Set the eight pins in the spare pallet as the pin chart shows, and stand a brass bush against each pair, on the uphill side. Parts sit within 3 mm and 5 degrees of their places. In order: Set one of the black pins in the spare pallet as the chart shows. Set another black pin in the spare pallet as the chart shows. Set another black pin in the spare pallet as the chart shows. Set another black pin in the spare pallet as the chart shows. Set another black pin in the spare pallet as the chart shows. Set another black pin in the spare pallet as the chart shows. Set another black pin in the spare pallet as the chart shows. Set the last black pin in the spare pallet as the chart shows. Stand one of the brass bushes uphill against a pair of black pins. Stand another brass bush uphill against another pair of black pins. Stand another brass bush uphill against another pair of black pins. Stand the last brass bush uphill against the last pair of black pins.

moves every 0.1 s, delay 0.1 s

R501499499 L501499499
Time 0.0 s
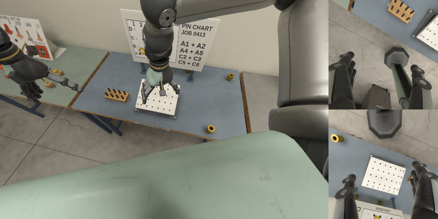C560 R497595324500600500402500480126t500425645i523574647m500574647r477574647e569514331 L400583317500600500598500520126t500576645i523426647m500426647r477426647e381488247

Li500498499r500498499
Li500490495r500490495
Li500486493r500486493
Li500480489r500480489
Li500485491r500485491
Li500487491r500487491
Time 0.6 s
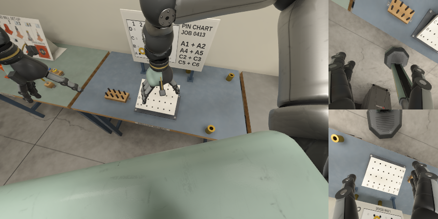C560 R497595324500600500402500480126t500425645i523574647m500574647r477574647e569514331 L400583317500600500598500520126t500576645i523406636m500426647r477406636e381489247

Li500491493r500491493
hold
hold
B500503495
B499512484
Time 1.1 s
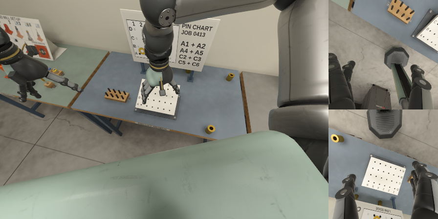C560 R497595324500600500402500480126t500425645i523574647m500574647r477574647e569514331 L400583317500600500598500520126t500576645i523398630m500426647r477398630e381489247

B499524468
B499536453
B499545442
B498550435
B499551433
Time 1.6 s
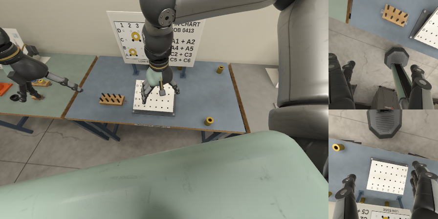C560 R497595324500600500402500480126t500425645i523574647m500574647r477574647e569514331 L400583318500600500598500520126t500576645i523398630m500426647r477398630e381489247

B499550434
B499546438
B499539447
B499530459
B499520473
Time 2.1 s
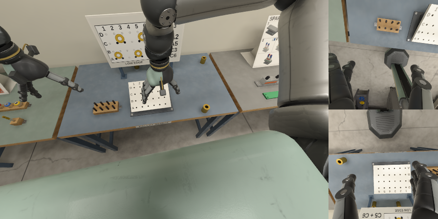C560 R498595324500600500402500480126t500425645i523574647m500574647r477574647e570514332 L400584318500600500598500520126t500576645i523398630m500426647r477398630e383488246

hold
hold
hold
hold
hold
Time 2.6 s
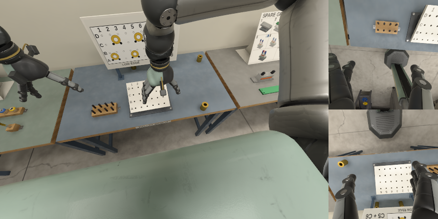C560 R498595324500600500402500480126t500425645i523574647m500574647r477574647e569514331 L400583318500600500598500520126t500576645i523398630m500426647r477398630e381488247

hold
hold
hold
hold
hold
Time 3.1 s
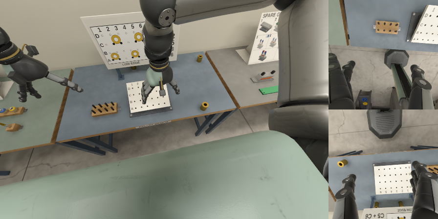C560 R497595324500600500402500480126t500425645i523574647m500574647r477574647e569514331 L400583317500600500598500520126t500576645i523398630m500426647r477398630e381489247

Le503497502
Le508492502
Le512488501
R504502499 L498499496502498499500t500497500m500503500e506492494
R513508501e510498497 L492500489506493497500t500494500m500506500
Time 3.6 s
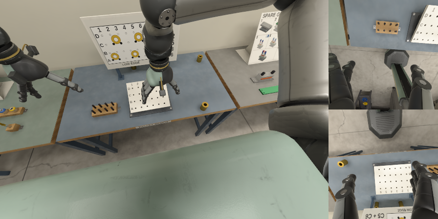C560 R497595324500600500402500480126t500425645i523574647m500574647r477574647e569514331 L400584317500600500598500520126t500575645i523398630m500426647r477398630e384485247

R521515502e518494494 L485502483511489496500t500491500m500509500
R525519502e522492492 L481504478515485495500t500490500m500510500
R527521503e522491491 L482506477516484493500t500490500m500510500
R527521504e519492491 L488509483514485492500t500492500m500511500
R523517504e515495494 L495509490510489493500t500494500m500511500e480545467
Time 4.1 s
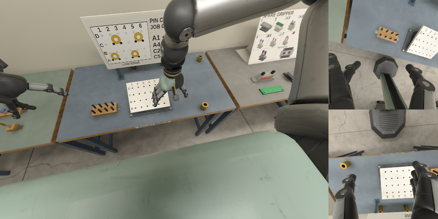C560 R510605326500600500402500480126t500425645i523574647m500574647r477574647e579510328 L392586309508597525589482541104t500562646i523398630m500440647r477398630e369500222

R522517505e514502497 L497509494509490493500t500494500m500511500e490534471
R523518505e516509499 L502510497509490492500t500494499m500511500e496525472
R530523503e522516499 L515518506509491486500t500493499m500511500e495526482
R536527503e528519497 L527527515508492481500t500492499m500511500e492529497
R538530505e532526496 L530533522504494482500t500491500m500512500e487538515
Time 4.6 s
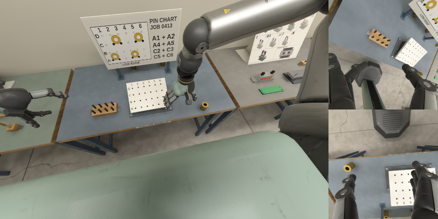C560 R525618329500600500402500480126t500425645i523574647m500574647r477574647e592515325 L396596311524586545571453552076t500552645i523398630m500459647r477398630e362523206

R538529506 L529533525501496486500t500491500m500512500
R534525506 L523530524497497491500t500491500m500512500
R528520504 L516525519494498496500t500491500m500512500e492574539
R526519503 L512526516492499498500t500491500m500506500e500570544
R529521504 L508532519490499499500t500490500m500506500e506557550
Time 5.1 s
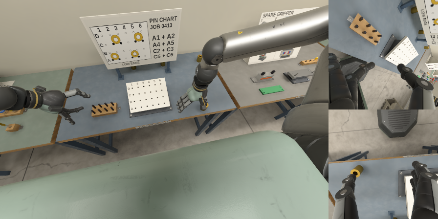C560 R541630332500600500402500480126t500425645i523574647m500574647r477574647e605525321 L407611322535583542560445558050t500542645i523398630m500474647r477398630e356549219

R530522505e522520488 L501539522487497500500t500489500m500503500e510541552
R523517504e518520490 L492534520486496505500t500488500e511523551
R515511503e511514494 L484527514487495511500e510508545
R510507501 L479524510487494514500t500493498i500501500m500512496r500501500e508494541
R505503499 L473524509487494514500t500499500i500499499m500500499r500499499e507482540
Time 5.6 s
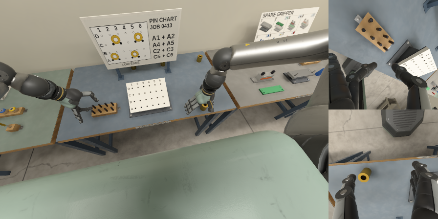C560 R553640334500600499402500480126t500425645i523574647m500574647r477574647e615534316 L402630332526594523559466573032t500528645i523398630m500478647r477398630e360568245

L468524509487493514500t500497500m500498500e509478541
L469526508487493513500i500496496r500496496e512480540
L474528506488494512500t500497500i500497497r500497497e515487537
L482526504492496509500i500497497r500497497e513494527
L491523500i500498498r500498498e507498514
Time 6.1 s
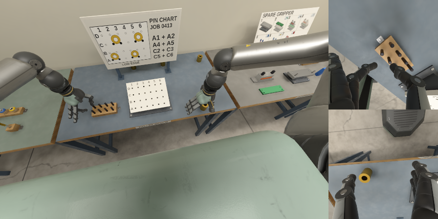C560 R553641334500600500402500480126t500425645i523574647m500574647r477574647e616535315 L386645336501600500554499584028t500524645i523400631m500479646r477400631e367558268

L496516498e503500506
hold
L501501498
R501500499
hold
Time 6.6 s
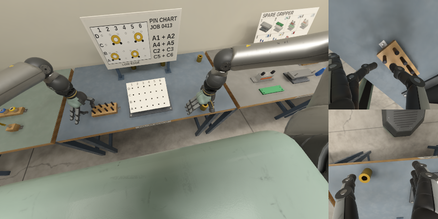C560 R553640334500600500402500480126t500425645i523574647m500574647r477574647e616535315 L385650336500600500554500584027t500524645i523401632m500479646r477401632e367558269

hold
hold
R500499498 L501498498
hold
hold
L500500499
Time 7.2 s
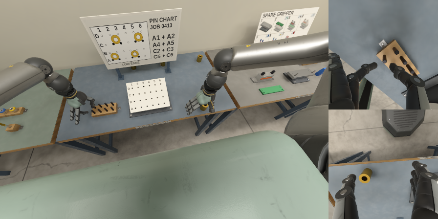C560 R553640334500600500402500480126t500425645i523574647m500574647r477574647e616535315 L385650336500600500554500584027t500524645i523401632m500479646r477401632e367558269

L500507501e503500505
L501514502e505500509
L501516501e505503509
R501499499 L500514500
L501508499
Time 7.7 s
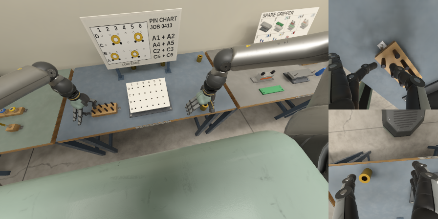C560 R553640334500600500402500480126t500425645i523574647m500574647r477574647e616535315 L385656337500600500554500584027t500524645i523401632m500479646r477401632e368558270

hold
hold
hold
L500501499t500497500m500502500
Lt500495500m500504500
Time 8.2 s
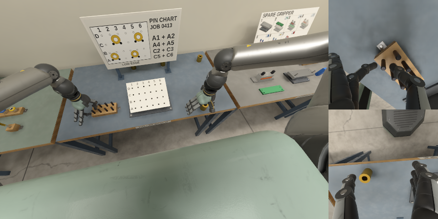C560 R554640334500600500402500480126t500425645i523574647m500574647r477574647e616535315 L385657337500600500554500584027t500524645i523401632m500479646r477401632e369559271

L500500499
Lt500495500m500504500
Lt500495500m500504500
Lt500495500m500504500
Lt500495500m500504500
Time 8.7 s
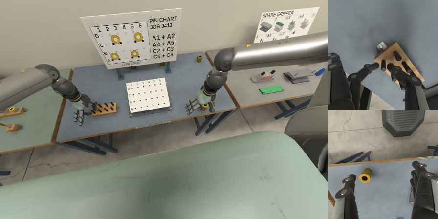C560 R554640334500600500402500480126t500425645i523574647m500574647r477574647e616535315 L385658337500600500554500584015t500517645i523401632m500484646r477401632e369559271

Lt500495500m500504500
Lt500495500m500504500
Lt500498499m500503499
Lt500493497i500499499m500512495r500499499
L500498499t500488494i500502502m500520490r500502502
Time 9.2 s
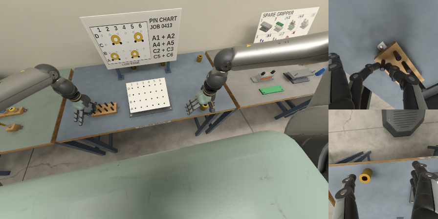C560 R553640334500600500402500480126t500425645i523574647m500574647r477574647e616535315 L385657337500600500554500584008t500513645i523401632m500487646r477401632e369559271

L500487499t500487493i500505504m500521489r500505504
L502474500t500486494i500506505m500521490r500506505e499486502
L510465499501500501500i500506504r500506504e498474501
L519461497502500501500i500505504r500505504e498467503
Re499501501 L529462496503500501500e501466503
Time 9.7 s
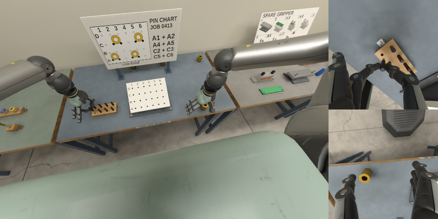C560 R554640334500600500402500480126t500425645i523574647m500574647r477574647e616535315 L389644337499600502554499584006t500512644i523411640m500488646r477411640e367549270

L537465496503500501500e505466507
L543470497503500501500e510467513
L545474499503500502500e513470516
L546478501504500501500e516480519
L548481503503500501500i500501501r500501501e521479523
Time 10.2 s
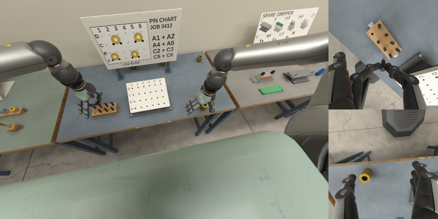C560 R553640334500600500402500480126t500425645i523574647m500574647r477574647e616535315 L412628336496600509554494584006t500512644i523410640m500488646r477410640e372533276

L550484506504500501500e526482528
L551487507504500501500e528488529
L550491508504500501500e531493530
L550493510505500501500e534495530
L549496512505500501500
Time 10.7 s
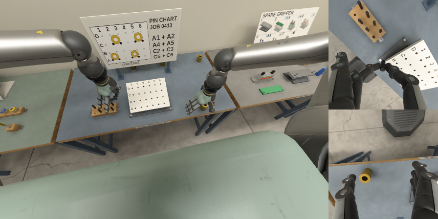C560 R553640334500600500402500480126t500425645i523574647m500574647r477574647e616535315 L439622341493598517554490584006t500512644i523413641m500488646r477413641e387526291

L550498515505500501500e545493530
L549501516504500501500e548489527
L548502516504500501500e548495524
L547504515504501501500e547504522
L546506514504501501500e546507519
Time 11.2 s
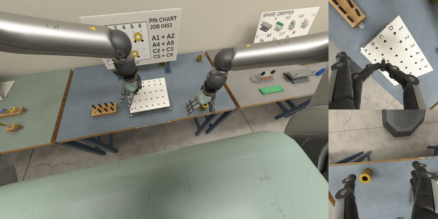C560 R553640334500600500402500480126t500425645i523574647m500574647r477574647e615535315 L464623350491597523554485583006t500512644i523413641m500488646r477413641e407522303

L546505515505500501500
L547504516505500501500
L547504516504500501500
L544505517504500501500
L533511515
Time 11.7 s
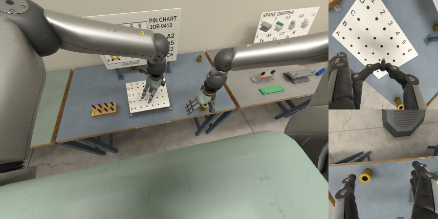C560 R553640334500600500402500480126t500425645i523574647m500574647r477574647e615535315 L490626360489595530555481581006t500512644i523413641m500488646r477413641e434527311

L521516512502500500500
L510517509
L501516506
L498509503e502513502
L499503500e500508501
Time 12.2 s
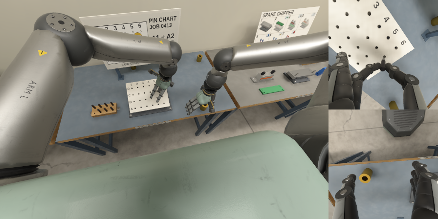C560 R553640334500600500402500480126t500425645i523574647m500574647r477574647e615535315 L498635366488594532555480581006t500512644i523413641m500488646r477413641e447534313

L499499498501500500500
hold
hold
L499499499
hold
L498500499
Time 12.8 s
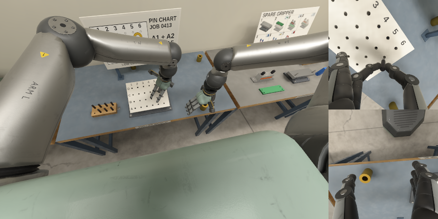C560 R553640334500600500402500480126t500425645i523574647m500574647r477574647e615535315 L498635366488594533555479581006t500512644i523413641m500488646r477413641e447536313

hold
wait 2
L498499499
L498500500
L498500501
L498501501500500499500
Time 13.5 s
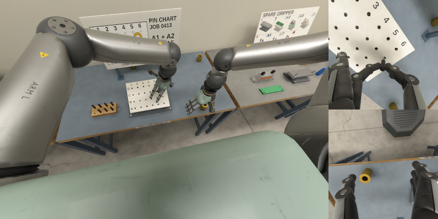C560 R553640334500600500402500480126t500425645i523574647m500574647r477574647e615535315 L497635366488594533555479581006t500512644i523413641m500488646r477413641e447536313

L499501500
L499501500
L499501500
L499501499
L499501499
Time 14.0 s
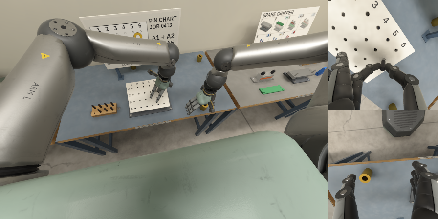C560 R553640334500600500402500480126t500425645i523574647m500574647r477574647e615535315 L497637367489594533555479581006t500512644i523413641m500488646r477413641e446537313

L499502500
L499502500
L499502500
L498502500
L498502500
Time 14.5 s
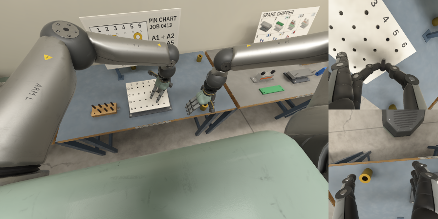C560 R553640334500600500402500480126t500425645i523574647m500574647r477574647e615535315 L497638368489594533555478581006t500512644i523413641m500488646r477413641e447538313

L498502499
L499502499
L499502500
L499502500
L499502500
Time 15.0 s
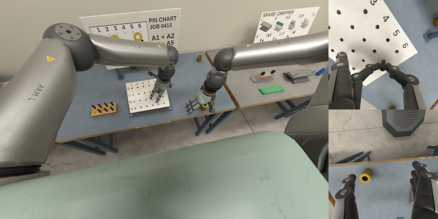C560 R553640334500600500402500480126t500425645i523574647m500574647r477574647e615535315 L497640368489594533555478581006t500512644i523413641m500488646r477413641e447539313

L499502500
hold
hold
hold
L499499499t500493497m500511496
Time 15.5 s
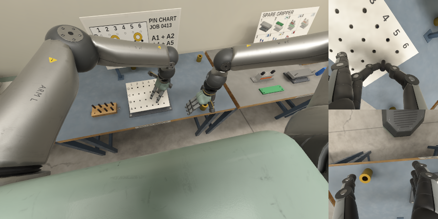C560 R553640334500600500402500480126t500425645i523574647m500574647r477574647e615535315 L497640369489594533555478581006t500512644i523413641m500488646r477413641e447540314

Lt500501500i500499500m500501500r500499500
Lm500499500
Lt500501500
hold
Lt500501500i500501501m500499500r500501501
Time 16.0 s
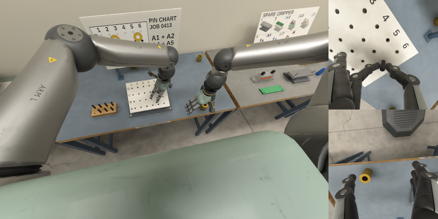C560 R553640334500600500402500480126t500425645i523574647m500574647r477574647e615535315 L497640369489594533555478581010t500514645i523413641m500486646r477413641e447539314

Lt500505500i500501501m500495500r500501501
Lt500511500i500493495m500491500r500493495
Lt500509500m500493500
Li500488491m500496500r500488491
hold
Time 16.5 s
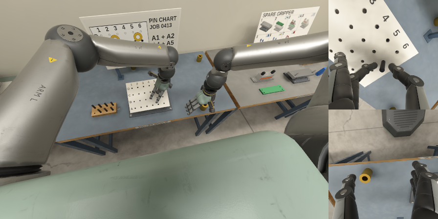C560 R553640334500600500402500480126t500425645i523574647m500574647r477574647e615535315 L497640369489594533555478581026t500522645i523409639m500478646r477409639e447539313

hold
L500493496
L500483491i500496497r500496497
L490481488
L471486486499500500500
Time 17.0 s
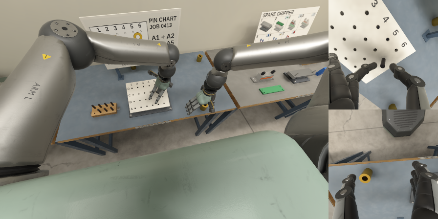C560 R553640334500600500402500480126t500425645i523574647m500574647r477574647e615535315 L497636366489594533555478581028t500524645i523399631m500478646r477399631e446537313

L456494487497500499500
L448500490497500499500
L446504492497500499500
L447507492497500499500
L446507491497500499500
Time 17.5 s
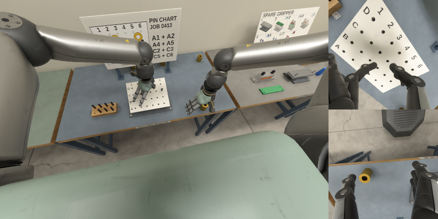C560 R553640334500600500402500480126t500425645i523574647m500574647r477574647e616535315 L472635361490595529555481582028t500524645i523398629m500478646r477398629e424533311

L447506491497500499500e459498485
L448505491497500499500
L448506490497500499500
L448507490496500499500
L445506490495500499500
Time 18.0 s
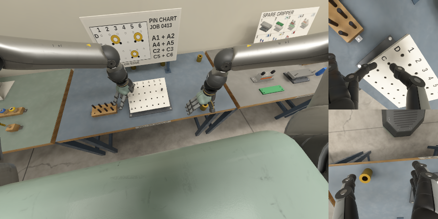C560 R553640334500600500402500480126t500425645i523574647m500574647r477574647e616535315 L444639356492597523554485583028t500524645i523398629m500478646r477398629e400533302

L446506491494500498500
L447507492494500498500
L448507492494500498500e479501482
L448505492494500498500
L449503492494500498500
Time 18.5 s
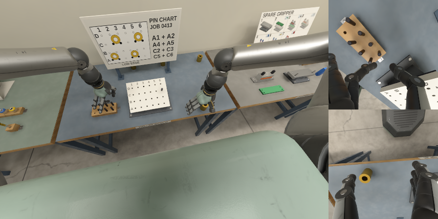C560 R554640334500600500402500480126t500425645i523574647m500574647r477574647e616535315 L415643352496599512554492584028t500524645i523398629m500478646r477398629e384534290

L448504491494500498500
L449505492494500498500e488512489
L452506494494500498500e493515495
L460511495496500499500e498519499
L475520496498500500500e500518502
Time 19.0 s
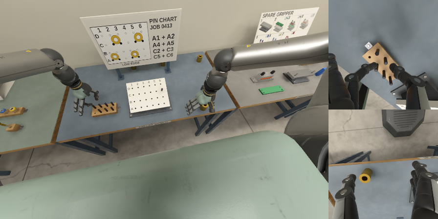C560 R554641334500600500402500480126t500425645i523574647m500574647r477574647e616535315 L387647348500600501554499584028t500524645i523398629m500478646r477398629e376539283

L487525496e501518505
L496522498
L500517497
hold
L500500499
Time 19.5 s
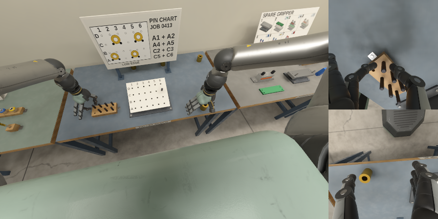C560 R554640334500600500402500480126t500425645i523574647m500574647r477574647e616535315 L382658347500600500554500584028t500524645i523398629m500478646r477398629e376546283

hold
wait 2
L501499499
L502499499
hold
hold
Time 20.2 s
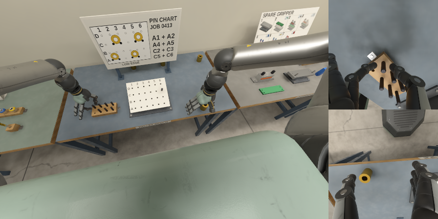C560 R553640334500600500402500480126t500425645i523574647m500574647r477574647e616535315 L382658347500600500554500584028t500524645i523398629m500478646r477398629e376547283

hold
L502498498t500497500m500503500
L504498497t500496500m500504500
Lt500496500m500504500
Lt500496500m500504500
Lt500496500m500504500
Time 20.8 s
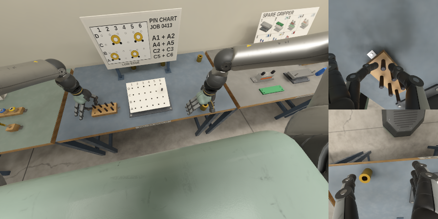C560 R553640334500600500402500480126t500425645i523574647m500574647r477574647e616535315 L383657347500600500554500584020t500520645i523398629m500482646r477398629e376546283

Lt500496500m500504500
Lt500496500m500504500
Lt500496500m500504500
Lt500496500m500504500
Lt500496500m500504500
Lt500498499m500504498
L501497499t500493497i500504503m500512495r500504503
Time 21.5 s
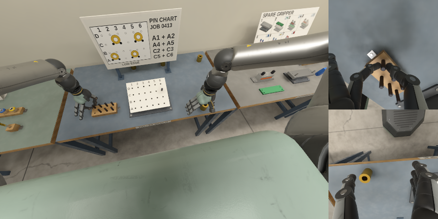C560 R553640334500600500402500480126t500425645i523574647m500574647r477574647e616535315 L383657347500600500554500584009t500514645i523398629m500487647r477398629e376546283

L501487499t500488494i500506505m500520490r500506505
L502475499t500487494i500506505m500521490r500506505
L509467503503500501500t500486494i500506505m500521490r500506505
L517464508506500502500i500506505r500506505
L528467511508500503500t500491497i500507505m500514494r500507505
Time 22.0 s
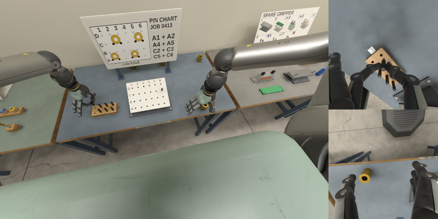C560 R554640334500600500402500480126t500425645i523574647m500574647r477574647e616535315 L386646348499600503554498584006t500513644i523405635m500489646r477405635e375542281

L538472512509500503500t500495498i500507504m500509496r500507504
L544478511509500503500i500505503r500505503
L545481510509500503500i500506503r500506503
L546484509508500502500i500507504r500507504e515491516
L546488508506500502500
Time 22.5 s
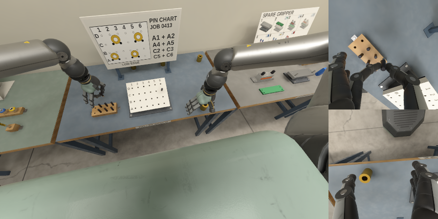C560 R553640334500600500402500480126t500425645i523574647m500574647r477574647e616535315 L407633355493598520554487583007t500514644i523414641m500489646r477414641e376536282

L549490507504500501500i500505502r500505502
L551492506503500501500
L550494504i500503501r500503501
L551495502502500500500
L550496501502500500500
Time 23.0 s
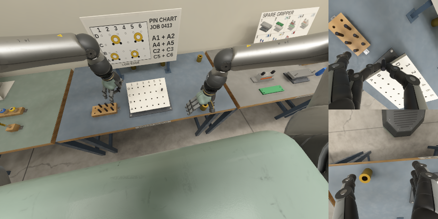C560 R553640334500600500402500480126t500425645i523574647m500574647r477574647e616535315 L434629359491596526555483582007t500514644i523421644m500489646r477421644e389533294

L551496501502500500500e537497523
L551497500502500501500
L551497500502500501500
L551497500502500500500
L550498501502500500500e548496516
